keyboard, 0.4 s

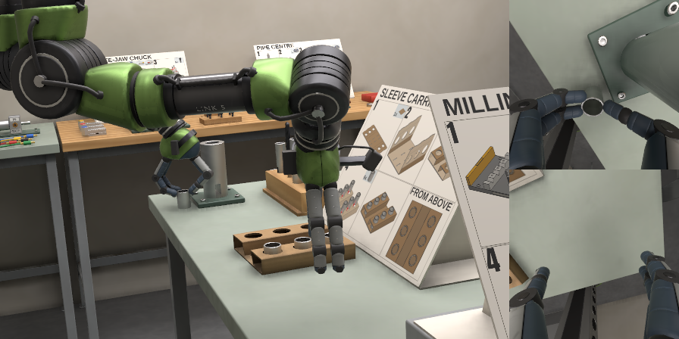R 70 322 994, 0 100 -1, 5 -1 -100, 126, tips 0 -75 145, 12 74 147, -12 74 147. L -185 405 1668, 0 100 1, 98 0 -21, 22, tips 0 20 129, 12 -18 130, -12 -21 131. Base. Camera 1284, -1 21 98, 100 6 0

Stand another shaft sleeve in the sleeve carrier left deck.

R> x1 L> d12 r57 s25 e2 x15 thumb 0 -1 -1 index 0 2 0 middle 0 2 -1
